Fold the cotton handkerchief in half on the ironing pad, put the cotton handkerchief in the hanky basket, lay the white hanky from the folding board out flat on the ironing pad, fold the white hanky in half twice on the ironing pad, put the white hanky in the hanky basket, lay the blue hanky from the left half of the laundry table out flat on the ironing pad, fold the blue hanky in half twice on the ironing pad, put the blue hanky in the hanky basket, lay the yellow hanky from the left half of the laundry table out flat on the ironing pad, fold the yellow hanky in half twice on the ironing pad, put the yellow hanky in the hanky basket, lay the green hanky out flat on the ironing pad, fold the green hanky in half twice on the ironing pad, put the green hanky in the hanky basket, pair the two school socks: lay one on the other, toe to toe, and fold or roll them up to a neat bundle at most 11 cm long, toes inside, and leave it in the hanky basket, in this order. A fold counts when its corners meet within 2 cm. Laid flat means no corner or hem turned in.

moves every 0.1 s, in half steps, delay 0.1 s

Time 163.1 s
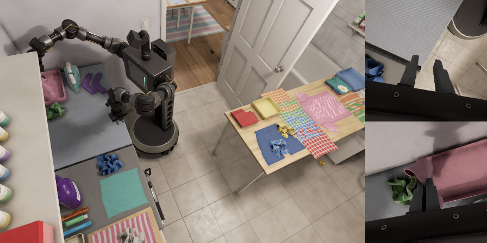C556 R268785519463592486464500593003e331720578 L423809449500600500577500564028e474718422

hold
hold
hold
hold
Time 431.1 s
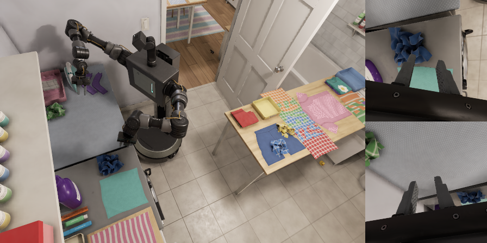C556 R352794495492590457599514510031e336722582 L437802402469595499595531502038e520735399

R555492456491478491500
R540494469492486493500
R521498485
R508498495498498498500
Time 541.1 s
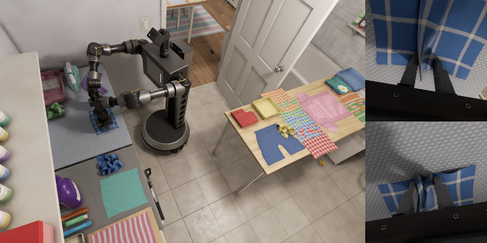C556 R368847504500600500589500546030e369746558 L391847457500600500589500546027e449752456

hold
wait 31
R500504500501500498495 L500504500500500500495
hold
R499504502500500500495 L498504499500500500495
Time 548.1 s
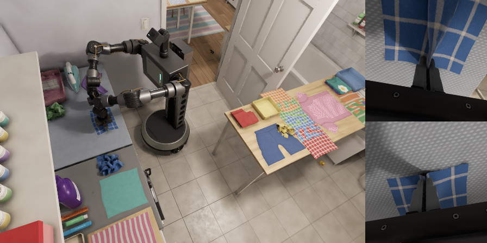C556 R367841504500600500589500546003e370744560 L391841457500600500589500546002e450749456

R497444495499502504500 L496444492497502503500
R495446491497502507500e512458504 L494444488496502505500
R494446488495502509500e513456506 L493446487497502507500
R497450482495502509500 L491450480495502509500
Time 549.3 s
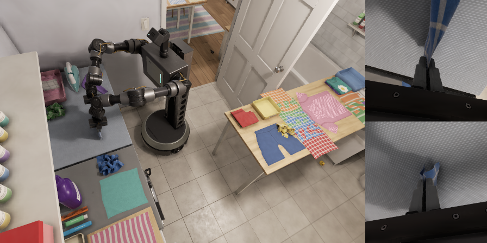C556 R365823487483598493591518538003e380733551 L385823438483598493591518538002e457738450

R499500479497502503500 L495502475498502506500
R500500490 L496500489
R500500497499500502500 L500498497499500502500
hold
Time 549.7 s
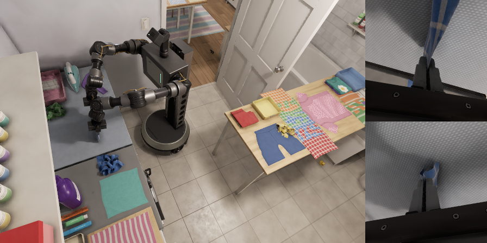C556 R364823483481598492591520536003e383734547 L384823433480598493591521536002e458739449

hold
hold
hold
hold
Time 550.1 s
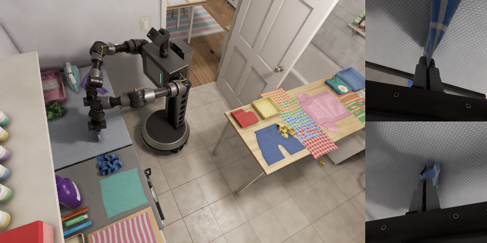C556 R364823483481598492591521536003e383734547 L384823434480598492591521536002e458739449

hold
hold
hold
hold
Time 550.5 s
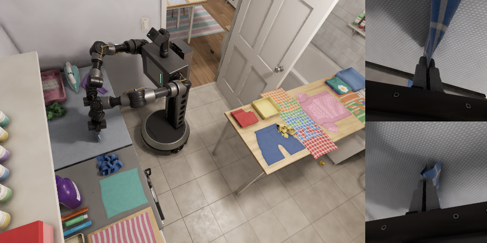C556 R364823483481598492591521536003e383734547 L384823434480598492591521536002e458739449

hold
hold
R505508504499500504500 L504510501497500503500
R511518506497500507500 L510518503497500507500e522510469
R519526508496500512500 L519526505496500512500
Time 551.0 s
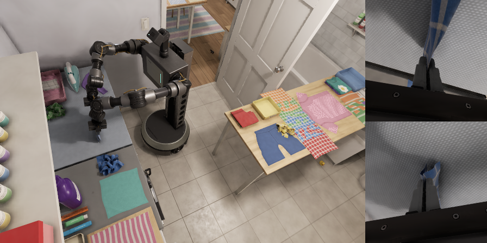C556 R365824483479597492590522536003e383734547 L384824434479597491591523536002e459739448

R525526510493500515500 L528526507495500516500
R533524514493500518500 L534524512495500516500
R537518517493500518500e507494495 L537518515493500518500
R537518517493500518500e514494489 L536518516493500518500
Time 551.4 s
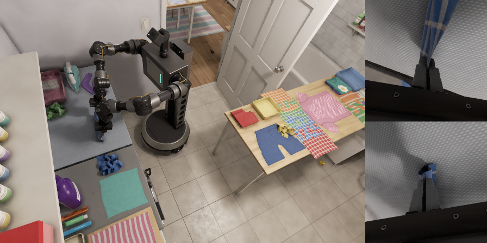C556 R371830486467594487587535535003e382735547 L391830436467594487587535535002e470741436

R534518515493500518500 L536520516492500519500
R531520512493500518500 L533520514493500518500
R527518511495500516500 L528518510495500516500
R522516510496500512500 L521514509496500512500
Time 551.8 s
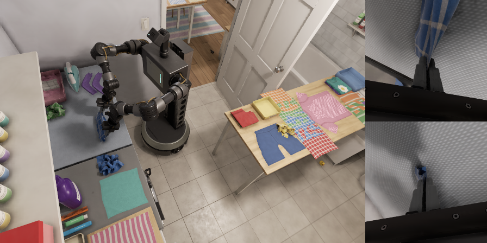C556 R378834489456588482582547533003e386736543 L398834439456588482582548533002e478744429

R515510507495500509500 L515510507497500507500
R507504503 L507504503499500504500
hold
hold
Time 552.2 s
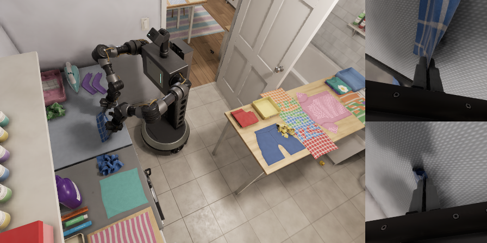C556 R380835489452586481580551532003e387736541 L400835440452586481580551532002e480745427

hold
hold
hold
hold
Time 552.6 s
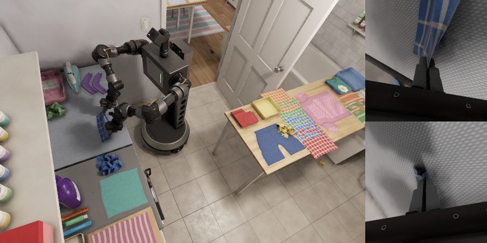C556 R380835489453586481580551532003e387736541 L400835440452586481580551532002e480745427

hold
hold
R506506502499500504500 L506506502497500503500
R513512506498500509500 L513512506495500509500
R521520509496500512500 L521520509494500513500
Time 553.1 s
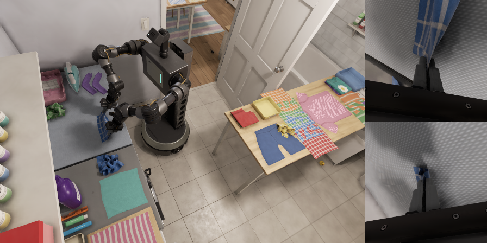C556 R381836490451585480579553532003e388737541 L400836440451585480579553532002e481745427

R524522509493500515500 L525522510493500515500e517518485
R527526511495500516500 L528524510493500515500
R528526513496500515500 L527524511494500513500
R527522511496502512500 L525524510496500512500
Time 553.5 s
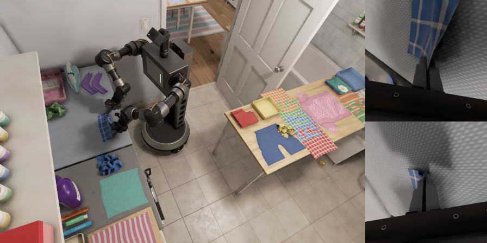C556 R386840492443579477573562529003e393741534 L405840442443579477573562529002e484749424

R525518510495502509500 L524520509498500509500
R519514508498500506500 L519514508498500506500
R512510507499500504500 L513508506
L506504505499502502500
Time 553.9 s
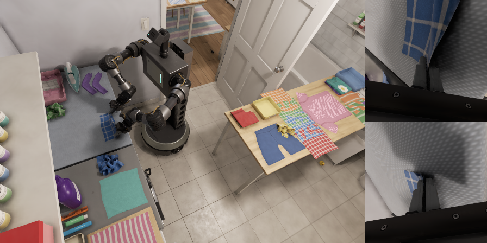C556 R390844493438575476570566527003e400745529 L410844444438575475569566528002e487754421

R502502501 L502502501
L500500500
hold
hold
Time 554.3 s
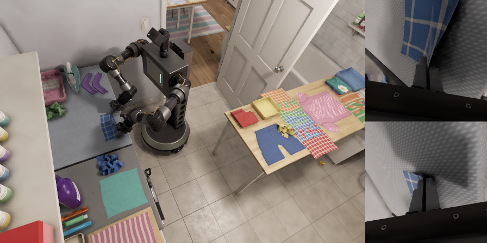C556 R391844494438574476569567527003e401746528 L411845444438574476569567527002e488755421

hold
R500500500500500500514
R500500500500500500511
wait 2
R502502504
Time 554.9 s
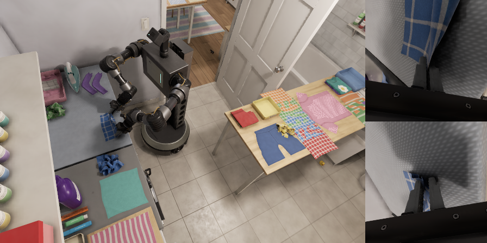C556 R391844493438574475569567527013e401746528 L410844444438574476569567527002e488755421

R498502512
R496500520
R493498531e495490506
R489496535
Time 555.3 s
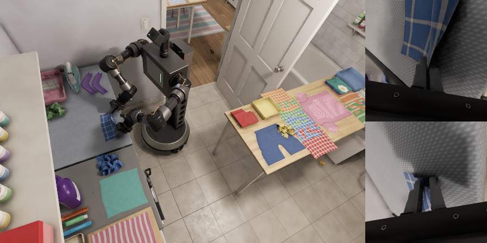C556 R391844495438574475569567527014e400746528 L411844444438574476569567527002e488755421

R488492537
R485490537
R478486531501496498500
R470480524503492497504
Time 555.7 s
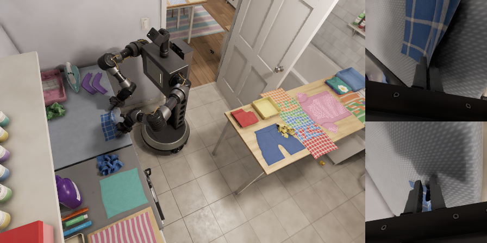C556 R388843502438574475569567527014e397743531 L410844444438574476569567527002e488755421

R457474524502488494500
R447466527503486493500
R444464531505484491500
R445462535505482491506e422460612
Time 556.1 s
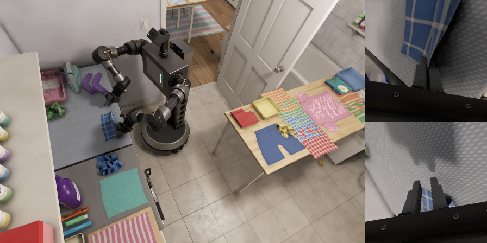C556 R380838508443577472569564534018e385737543 L410844444438574476569567527002e488755421

R452462541505478491500e422472625
R455462543505476494500e419494638
R457464547505474494500
R455464549505474494500
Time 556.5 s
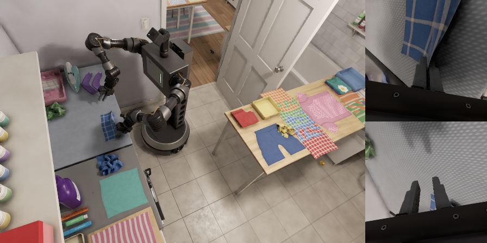C556 R369829517453582467566558548024e366732575 L411844444438574476569567527002e488755421

R461464545504474495500
R467470540504478495506
R476476529503482497500
R484484520503488497500
